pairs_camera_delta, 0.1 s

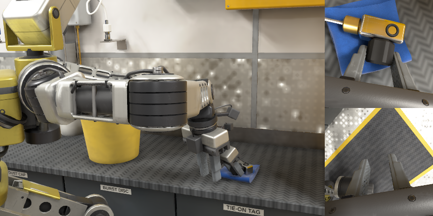R 117 159 905, 17 92 34, 61 17 -77, 31. L 250 214 1278, 53 68 50, 54 19 -82, 39. Camera 561, -4 -97 -24

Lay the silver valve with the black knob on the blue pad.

R: position x=+0 y=+0 z=+0 | L: position x=+0 y=-1 z=+0 rotation rx=+0.2 ry=+0.0 rz=-0.1 grip=-17
